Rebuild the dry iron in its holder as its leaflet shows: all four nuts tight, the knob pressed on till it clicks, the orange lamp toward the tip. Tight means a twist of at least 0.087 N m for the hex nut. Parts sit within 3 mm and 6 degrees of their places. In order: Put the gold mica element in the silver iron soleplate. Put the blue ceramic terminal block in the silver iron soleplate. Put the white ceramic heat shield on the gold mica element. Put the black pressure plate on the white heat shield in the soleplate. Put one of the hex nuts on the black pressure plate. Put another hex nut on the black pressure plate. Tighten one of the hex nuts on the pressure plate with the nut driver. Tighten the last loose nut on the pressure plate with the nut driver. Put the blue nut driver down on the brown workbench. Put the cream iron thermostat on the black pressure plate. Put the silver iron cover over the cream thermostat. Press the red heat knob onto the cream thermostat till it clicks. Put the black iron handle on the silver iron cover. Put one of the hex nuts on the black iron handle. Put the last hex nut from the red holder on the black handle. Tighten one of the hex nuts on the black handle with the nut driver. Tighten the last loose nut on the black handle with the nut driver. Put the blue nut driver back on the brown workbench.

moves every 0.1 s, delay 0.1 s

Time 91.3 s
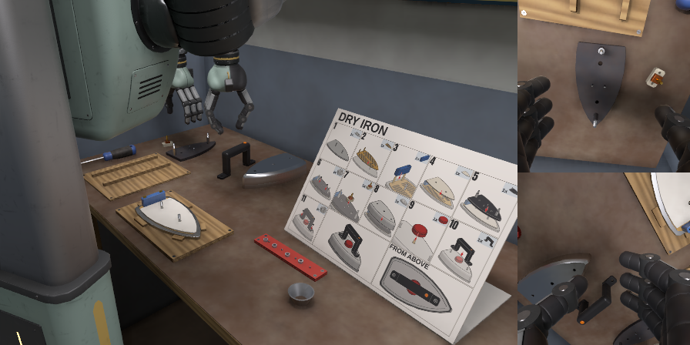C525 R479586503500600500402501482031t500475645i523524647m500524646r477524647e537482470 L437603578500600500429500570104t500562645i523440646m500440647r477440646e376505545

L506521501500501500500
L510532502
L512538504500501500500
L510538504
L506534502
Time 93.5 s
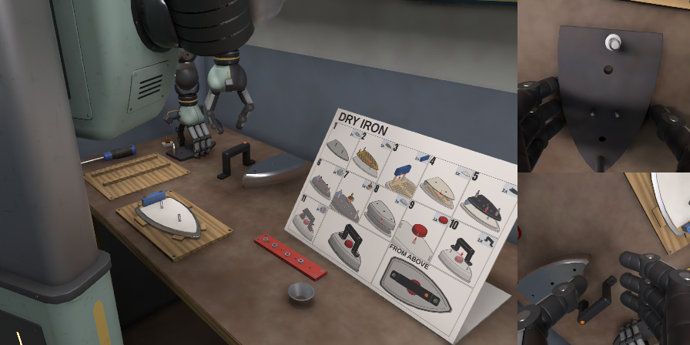C525 R479586503500600500402500482031t500475645i523524647m500524646r477524647e537482470 L443633581500600500431500572087t500555645i523450646m500451646r477451646e390524542

L499500498t500495500m500501501r500506501
Lt500498500
Lt500500499r500505500
Lt500501500m500499500
Lr500505500
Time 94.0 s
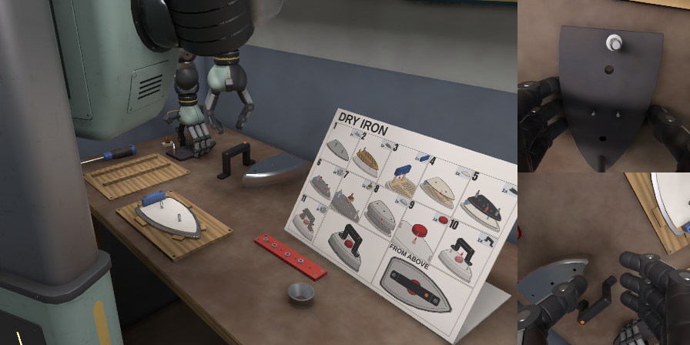C525 R479586503500600500402500482031t500475645i523524647m500524646r477524647e537482470 L443632581501600500431500572084t500554645i523450646m500452647r477456647e389524542

L499500498500502501500t500494501i500503501m500501500r500501500
L499500498500505501500t500488501i500505501m500504500r500504500
L500500498500510500500t500483500i500508501m500507500r500506500
L501500497500515500500i500509500m500508500r500507500
L501500496500518501500t500484499i500511500
L501500496500519501500m500508500
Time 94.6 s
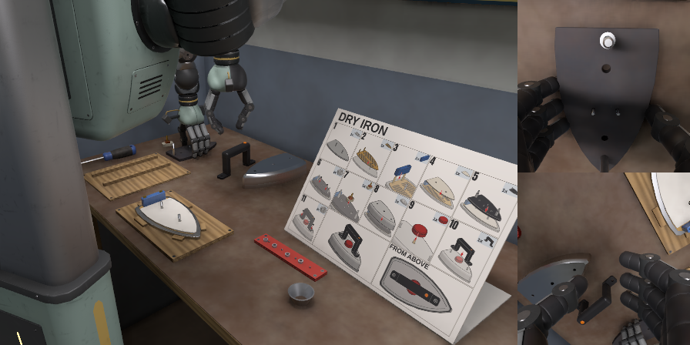C525 R479586503500600500402500482031t500475645i523524647m500524646r477524647e537482470 L443632580501600500441501581081t500551645i523450647m500453647r477458647e390523542

L501500496500519500500e507494499
L502500496501520500500
L502500496501520500500
L502500496500519500500
L501500497500519500500
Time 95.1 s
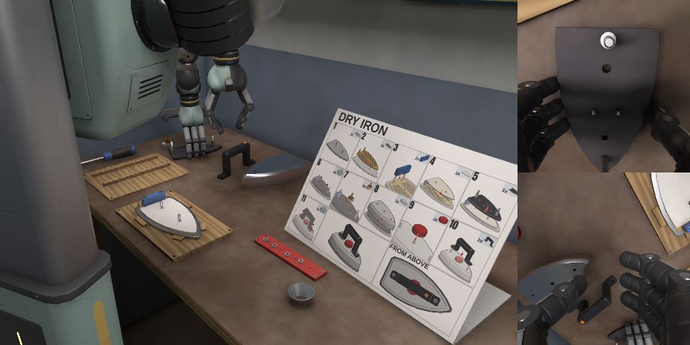C525 R479586503500600500402500482031t500475645i523524647m500524646r477524647e537482470 L444632579501600500472500596081t500551645i523450647m500453647r477459647e392520542

L502500497500520500500e505502498
L502500497501520501500
L502500497501520500500
L501500497500519500500
L501500497500519500500e504504499
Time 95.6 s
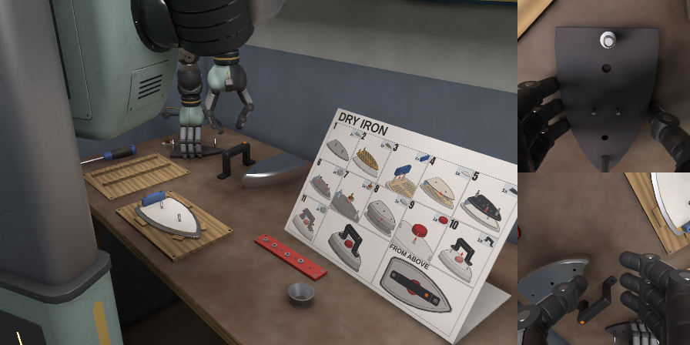C525 R479586503500600500402500482031t500475645i523524647m500524646r477524647e537482470 L445632578500600500508500600081t500551645i523450647m500453647r477459647e393519542

L502500497501519500500
L502500497501520500500
L501500497501520500500e504504500
L501500497500519500500
L501500497500519500500e504504499
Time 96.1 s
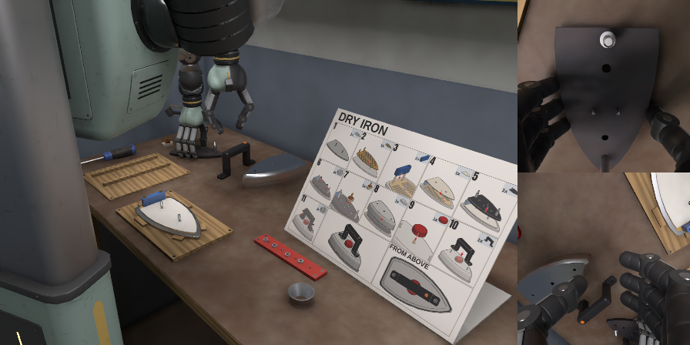C525 R479586503500600500402500482031t500475645i523524647m500524646r477524647e537482470 L446632577500600500542500591080t500551645i523450647m500453647r477459647e394519542

L502500497501520500500
L502500497501520500500
L502500497500519500500e505505499
L502500498500519500500
L502500498501519500500
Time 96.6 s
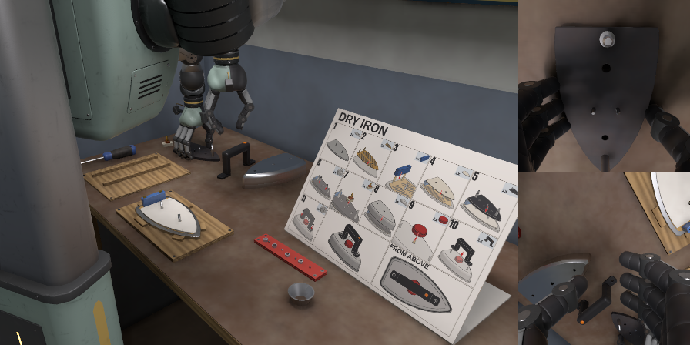C525 R479586503500600500402500482031t500475645i523524647m500524646r477524647e537482470 L447632576500600499571501571080t500551645i523450647m500453647r477459647e395519542

L502500498501520500500e503503498
L501501498500520500500
L501501498500519500500
L501501498501518499500
L501500498501515499500e500503500
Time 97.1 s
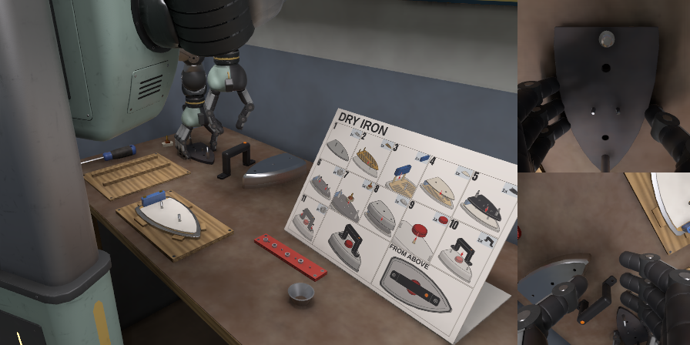C525 R479586503500600500402500482031t500475645i523524647m500524646r477524647e537482470 L449632576500600499591501542080t500551645i523450647m500453647r477459647e396519541

L500500498500511500500
L500500498500507500500
hold
L499500499
hold
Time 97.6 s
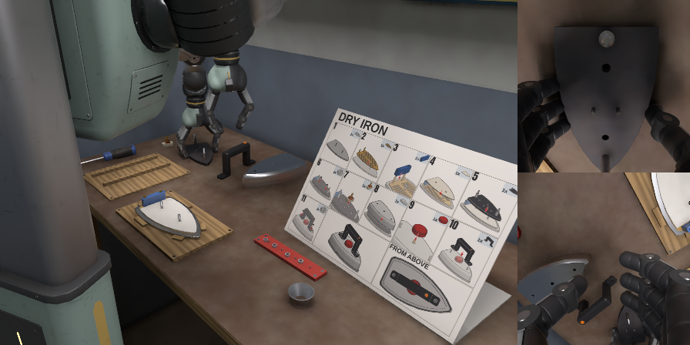C525 R479586503500600500402500482031t500475645i523524647m500524646r477524647e537482470 L449632575500600499597501526080t500551645i523450647m500453647r477459647e396519541

hold
R495502507502500501500 Lt500492500i500505500m500504500r500503500
R490505517505499501500 Lt500499500i500500501m500500501r500500501
R485508528507498502500 Lt500501500i500499500m500499500r500499500
R481510537509498503500 Lm500499500r500499500
R480512541510498503500 Lt500501500i500499500m500499500r500499500
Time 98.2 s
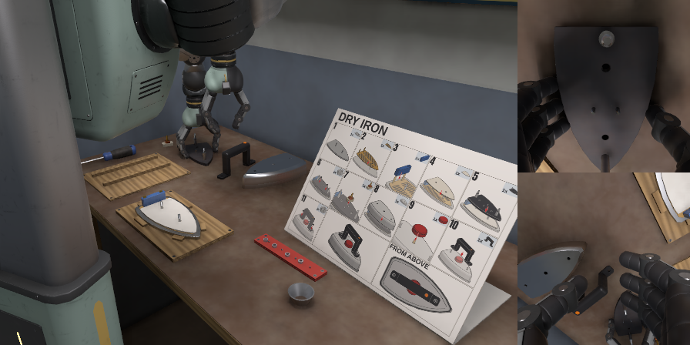C525 R475588510499600506402500480031t500475645i523524647m500524646r477524647e535485473 L449632575500600499597501525083t500552645i523448647m500452647r477458647e396519541

R479513542511498503500e483513517 Lt500501500m500498500r500498500
R479512542512498502500 Lt500505500i500495500m500494500r500494500
R480512543512498502500 L499499499t500507500i500492500m500490500r500485500
R480513544512498503500 L499494500501498499500t500509500i500490500m500485499r500478499
R481514542511498503500 L500488500501497499500t500506500i500493500m500489499r500479498
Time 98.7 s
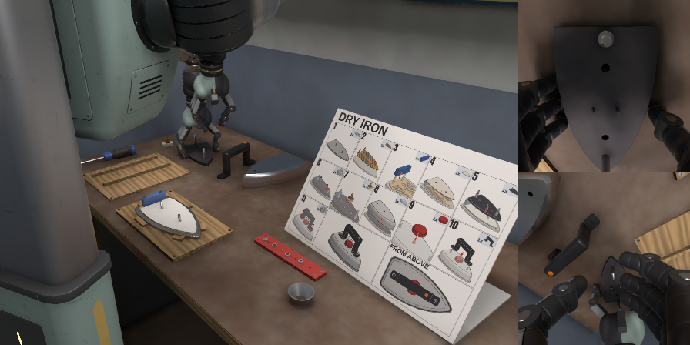C525 R465595534494597525403500477031t500475645i523524647m500524646r477524647e526492482 L449632575500600499597501525092t500556645i523444647m500447647r477453647e396519541

R485520533509499502500 L501484500500497500500i500498500m500497500r500492499
R489526523506499501500e488522510 L501482500500496500500t500501500r500501500
R494525512504499501500e491517507 L502484500500496500500i500502500m500503500r500505501
R497519504e495513504 L501487499500497500500m500502500
R499510499e498509502 L501492498
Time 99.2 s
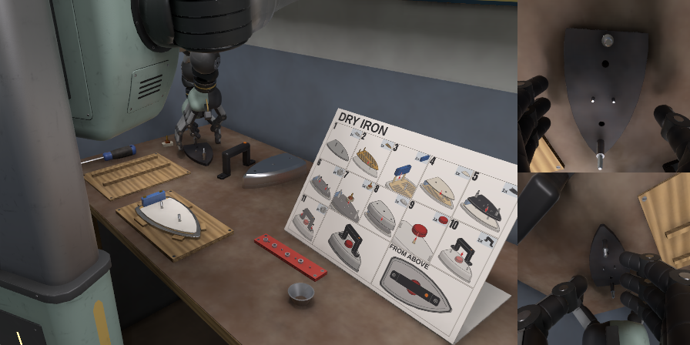C525 R458606551490592537403500474031t500475645i523524647m500524646r477524647e519502488 L449625576500600500595500531104t500561645i523438647m500439647r477438646e394514542

Re501505500
hold
hold
hold
hold
R501499499
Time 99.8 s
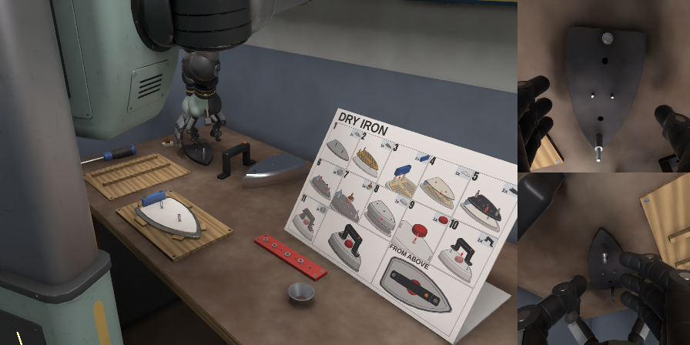C525 R458609551490592538403500474031t500475645i523524647m500524646r477524647e519504488 L450623576500600500595500532104t500562645i523439647m500440647r477439647e394513542

hold
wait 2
R499508502
R498517505
R497523507499500500500
R496524509
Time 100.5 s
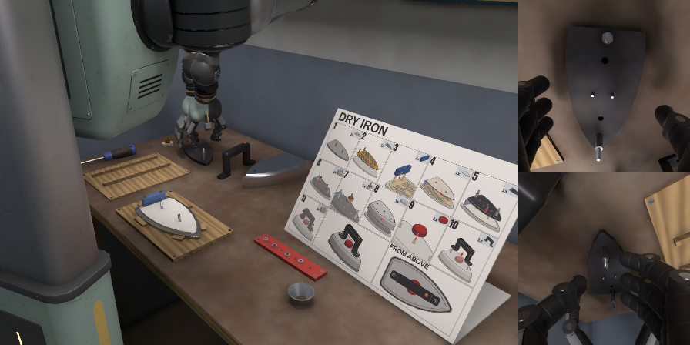C525 R457614553490592538403500474031t500475645i523524647m500524646r477524647e518507489 L450623576500600500595500532104t500562645i523439647m500440647r477439647e394513542

R497522508
R498518506
R499515505
R498512504e491509503
R499510502
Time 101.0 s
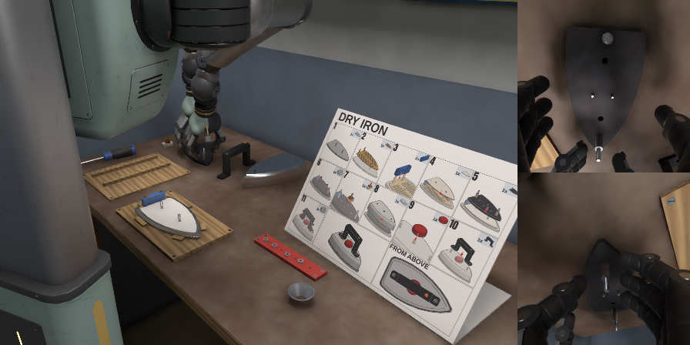C525 R456625557490592537403500474031t500475645i523524647m500524646r477524647e513516491 L450623576500600500595500532104t500562645i523439647m500440647r477439647e394513542

R500507502
R499504500
hold
hold
Rt500502500i500498500m500499500r500498500
Rt500505500i500494500m500495500r500495500
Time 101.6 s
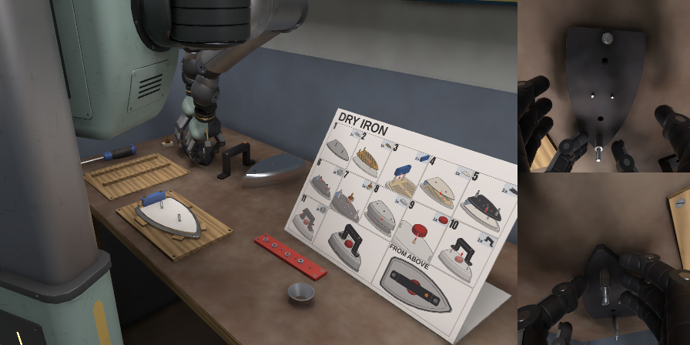C525 R456628558490592537403500474031t500475645i523524647m500524646r477524647e511518492 L450623576500600500595500532104t500562645i523439647m500440647r477439647e394513542

Rt500505500
Rt500505500i500494500m500495500r500495500
Rt500505500i500494500m500495500r500495500
Rt500505500i500494500m500495500r500495500
Rt500505500i500494500m500495500r500495500
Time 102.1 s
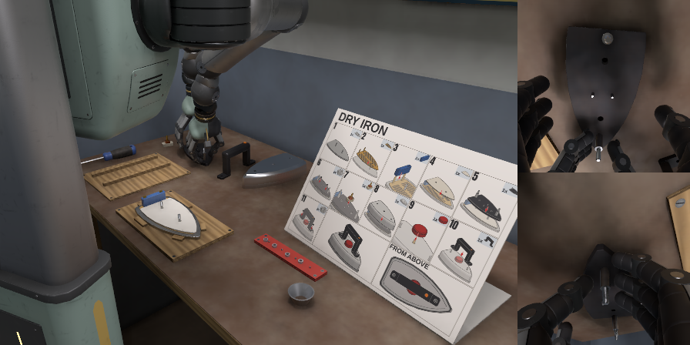C525 R456628558490592537403500474018t500481645i523516647m500517646r477517647e511518492 L450623576500600500595500532104t500562645i523439647m500440647r477439647e394513542

Rt500505500i500494499m500495500r500495500
Rt500505500i500493499m500495500r500495500
Rt500505500i500493499m500495500r500495500
Rt500505500i500493499m500495500r500495500
Rt500500499i500493499m500499500r500495500
